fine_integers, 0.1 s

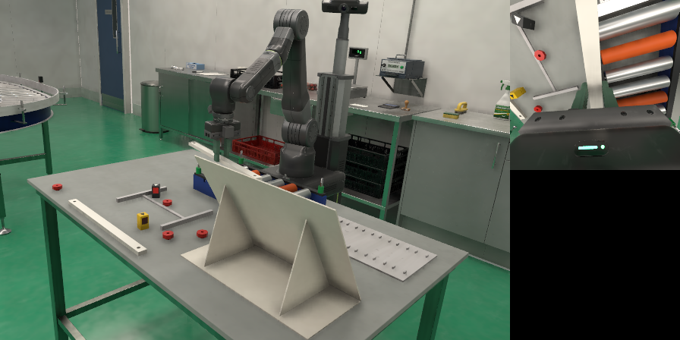R 514 40 160, 0 -1 -100, -98 18 0, 25. Base. Camera 1420 1067 569, -69 -66 -31, -71 71 6
51392,3960,15983,20093,-24050,102,2518,0,0,0

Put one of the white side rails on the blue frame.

50533,8250,16101,21587,-22763,20,966,-14,3,0
